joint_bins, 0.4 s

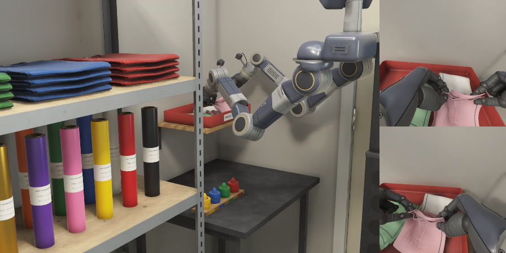R joints 9 56 -3 70 28 -90 25, 660 -160 1123, -1 58 -82, 98 -16 -13, 0, tips 15 38 125, 23 50 125, 4 50 125, -10 43 56, -22 42 51. L joints -2 55 -26 68 29 -64 59, 669 -67 1122, 8 -74 -67, -98 -19 9, 0, tips 15 -42 122, 23 -55 124, 5 -53 124, -10 -43 56, -22 -41 51. Torso joints 674. Base. Camera -527 1656 1490, 59 -77 -22, -79 -61 -2

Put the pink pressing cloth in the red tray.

127 135 128 105 128 129 128 0 128 128 128 128 128 128 128 128 128 128 128 128 128 128 128 121 136 129 110 121 123 142 0 128 128 128 128 128 128 128 128 128 128 128 128 128 128 128 128 128 128 128
